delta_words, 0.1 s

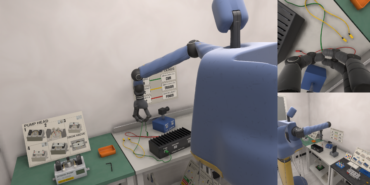R -49 705 1605, 0 100 0, -86 0 51, 0, tips 0 -9 158, 15 5 160, -15 5 160. Base. Camera 860, -3 29 96, 99 11 0

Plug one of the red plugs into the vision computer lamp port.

R right 9 up 7 near 13 cw 5t500508495i500494497m500493496 B500500500
